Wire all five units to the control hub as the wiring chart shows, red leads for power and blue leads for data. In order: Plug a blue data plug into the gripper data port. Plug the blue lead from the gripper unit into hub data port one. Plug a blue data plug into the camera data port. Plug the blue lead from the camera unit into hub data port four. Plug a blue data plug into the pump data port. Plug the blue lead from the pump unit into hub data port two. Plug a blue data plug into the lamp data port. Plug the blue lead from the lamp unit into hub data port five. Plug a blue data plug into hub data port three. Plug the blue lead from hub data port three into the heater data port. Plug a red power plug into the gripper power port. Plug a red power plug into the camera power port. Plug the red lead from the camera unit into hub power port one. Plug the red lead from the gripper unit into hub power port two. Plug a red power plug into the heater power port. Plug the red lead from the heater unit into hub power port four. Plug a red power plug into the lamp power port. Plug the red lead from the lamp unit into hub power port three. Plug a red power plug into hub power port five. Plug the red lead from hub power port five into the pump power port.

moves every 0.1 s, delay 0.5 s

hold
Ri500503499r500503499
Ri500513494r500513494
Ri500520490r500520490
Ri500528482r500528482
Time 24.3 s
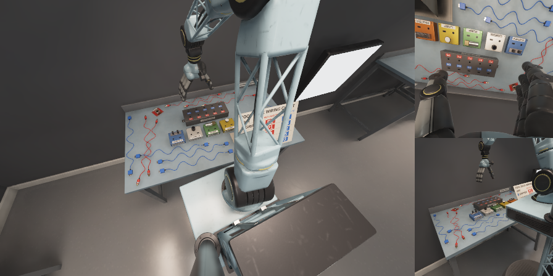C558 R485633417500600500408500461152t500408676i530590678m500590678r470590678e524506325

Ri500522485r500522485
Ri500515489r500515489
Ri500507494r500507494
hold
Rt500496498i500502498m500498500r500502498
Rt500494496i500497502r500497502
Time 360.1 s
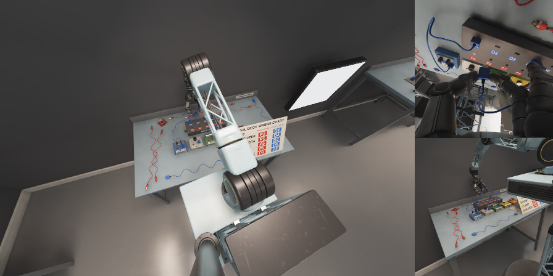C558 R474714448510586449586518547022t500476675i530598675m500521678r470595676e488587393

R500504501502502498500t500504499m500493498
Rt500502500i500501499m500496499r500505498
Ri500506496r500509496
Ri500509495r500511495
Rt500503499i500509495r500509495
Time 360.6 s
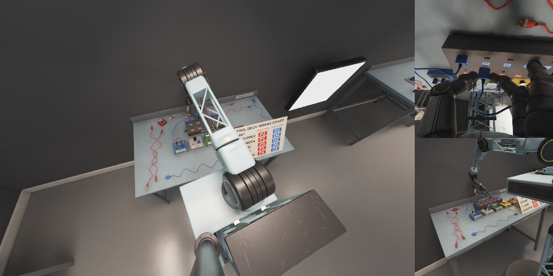C558 R476726452517587453595499532022t500476675i530598675m500521678r470595676e483598393

hold
hold
R501501500i500502499r500502498
R502503500
R503504499
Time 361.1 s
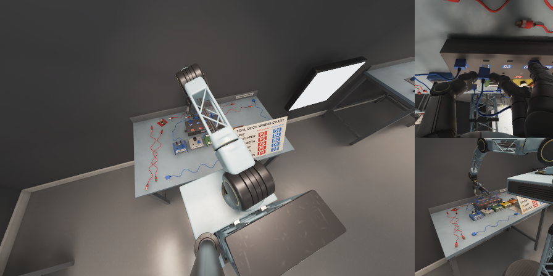C558 R475728452518587454595495529023t500475676i530602673m500521678r470602673e482599393

R503505499
R502505499
R501505499
R500505500
R500504500
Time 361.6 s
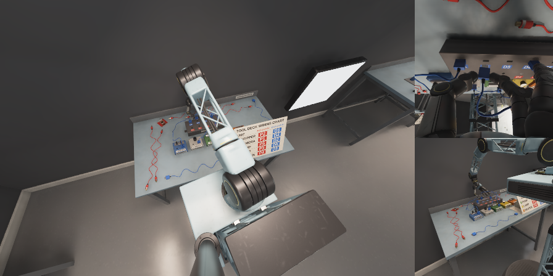C558 R476728452518587454595495529023t500476676i530609669m500522678r470608669e482599393

R500503500
R500502500
hold
R500501500
R500501500
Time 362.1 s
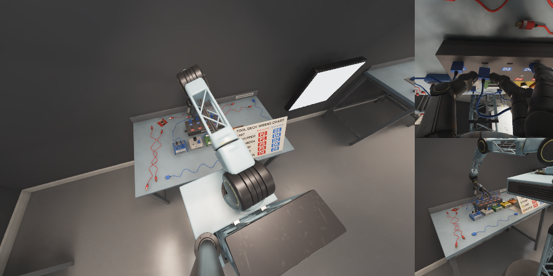C558 R477731452518587454595495529023t500476676i530609669m500522678r470609668e482601393

R500501500
R500501500
R501501500
R501501500
R500501500
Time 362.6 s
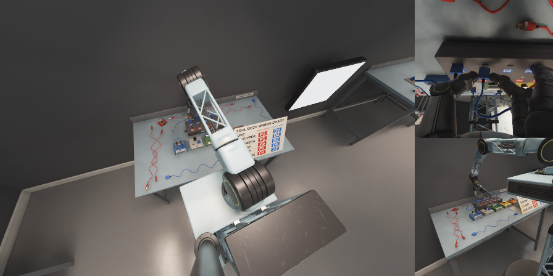C558 R477732452518587454595495529023t500476676i530609669m500522678r470609668e482602394

R500502500
hold
R500500500t500504499m500494498
R500499500i500499501r500499501
Ri500497502r500498502
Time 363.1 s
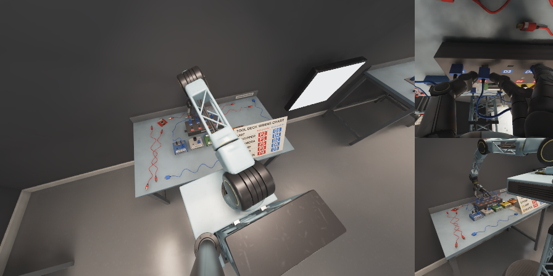C558 R477733452518587454595495529023t500476676i530609669m500522678r470609668e482602394

Rr500497502
hold
Ri500498501r500497502
Rt500503499m500495498r500499501
R500500500i500500499r500501500
R501501500i500501499
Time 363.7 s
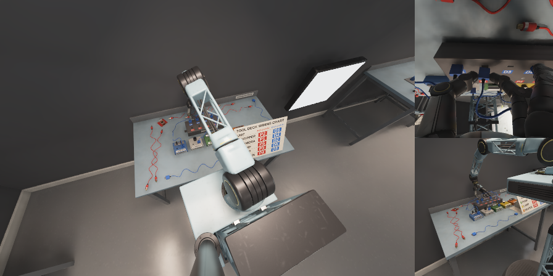C558 R477733452518587454595495529022t500476676i530608670m500521678r470608669e482602394

R501502501i500502499
R501502501r500501499
R501502501
R501502501m500494499
R501503501t500504499i500499501m500493498r500499501
R502503501t500505499i500496502m500492498r500496502
R502503501t500504499i500495503m500494498r500493504
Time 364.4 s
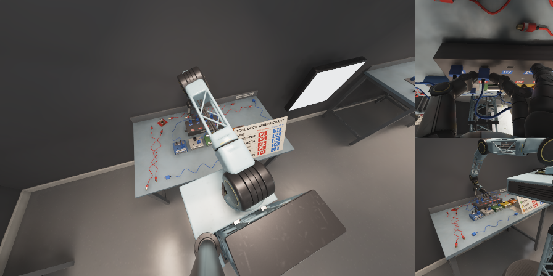C558 R477734452518587454595495529022t500476675i530607670m500521678r470607670e482603394

R501502500t500503499i500497501m500496499r500496502
R500503500t500504499m500496499r500500501
Rm500494499r500501500
R501503499t500505499i500498501m500493498r500498501
Rt500503499m500496499r500499500
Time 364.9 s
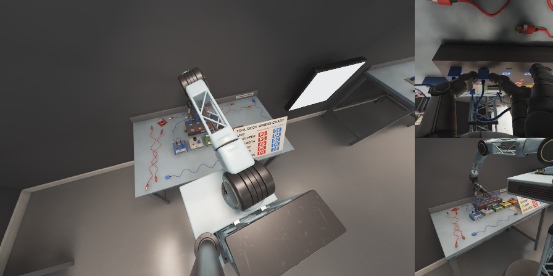C558 R477734453518587454595495529020t500476675i530606671m500520677r470606671e483604394

Ri500501500
Ri500503499r500503498
Ri500504498r500504498
hold
Rt500502500i500502498r500503498
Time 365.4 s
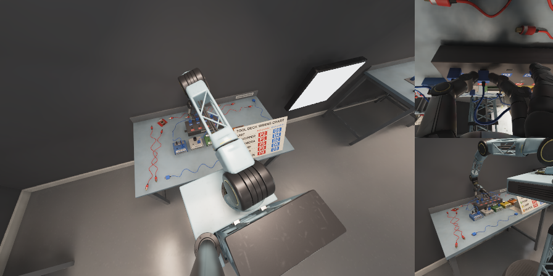C558 R477735453518587454595495529017t500478675i530602672m500518677r470602673e483605394

hold
hold
hold
hold
hold
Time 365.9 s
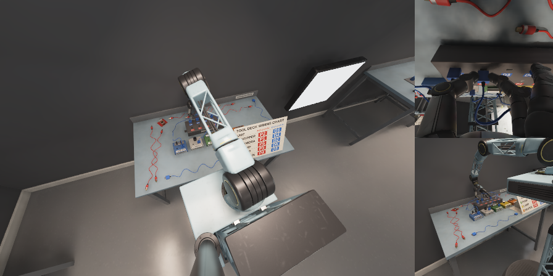C558 R477735453518587454595495529016t500478675i530605671m500518677r470606671e483605394

hold
hold
hold
hold
hold
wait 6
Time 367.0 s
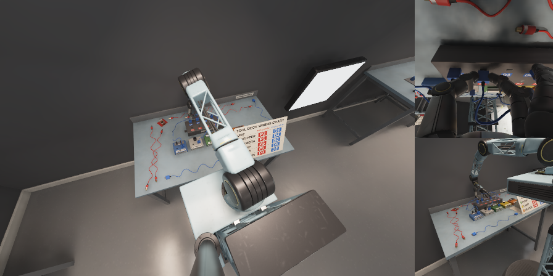C558 R477735453518587454595495529016t500478675i530606670m500518677r470607670e483605394

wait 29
Rt500505499i500502500m500493498r500501500
Rt500509497i500499501m500488496r500498501
R501500500t500511496i500494504m500485494r500494503
Rm500484494r500493504
Ri500493504r500492504
Rr500493504
R500501500i500496502
hold
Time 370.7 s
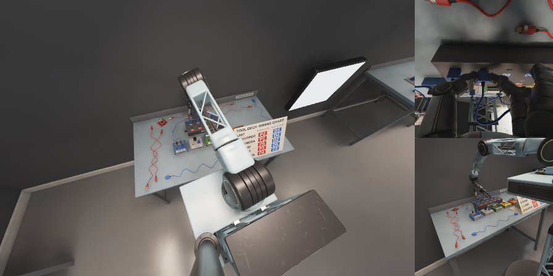C558 R477735453518587454595495529015t500479675i530607670m500517677r470606670e483605394

Rt500511496i500497501m500484493r500498501
R500502500t500514495m500480492
R500503499t500516493i500497501m500476489
R500503499t500518492m500473487
R500503500t500520491m500469485
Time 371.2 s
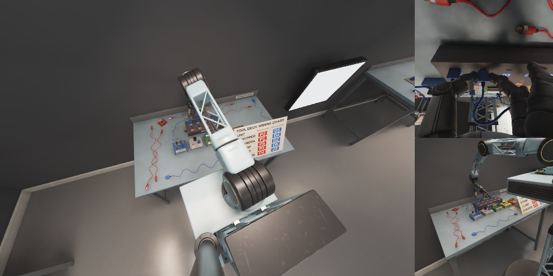C558 R477735453518587454595496529015t500479675i530599675m500517677r470597675e483605395

R500504500t500522490m500466482
R501505500
hold
R500505499m500466483
hold
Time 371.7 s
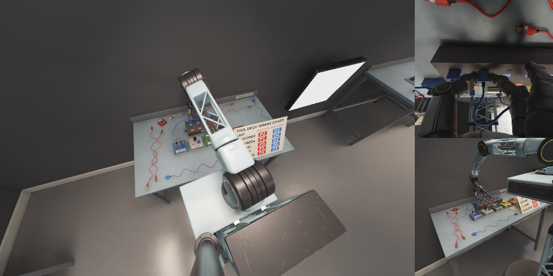C558 R477736453518587454595495529014t500480675i530595676m500517677r470595676e483605395

R501506499
hold
R501507499
hold
R500507500
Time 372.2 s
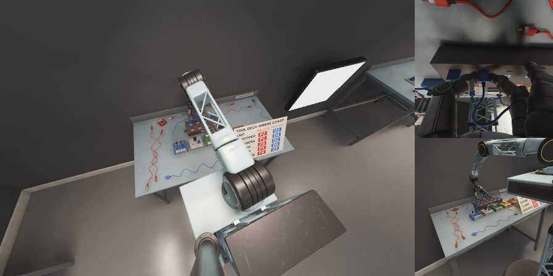C558 R477737453518587454595495529013t500480674i530595676m500517677r470595676e483606395

R500507500
R501508499
R501508499
R501509499
R501510499
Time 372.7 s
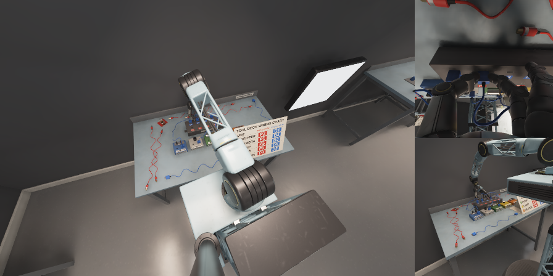C558 R477737453519587455595495530013t500480674i530596676m500517677r470595676e483606395

R501511499
R500501501
R500501500
hold
hold
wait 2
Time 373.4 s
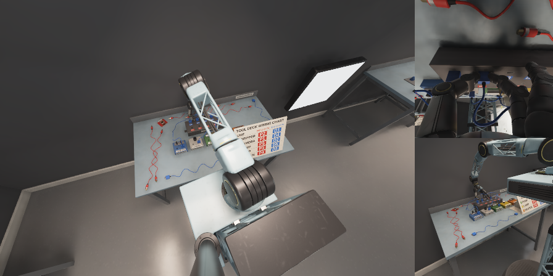C558 R477737454518587455595495530013t500481674i530596675m500517677r470595676e483607396

R501501499t500521491i500499500m500467483
R501500499t500513495i500506497m500477490r500508496
Rt500499500i500518490m500497498r500519489
Rt500490501i500518490m500510501r500521487
Rt500489501i500519487m500512501r500519487
R500499500t500489501i500515489m500512501r500514489
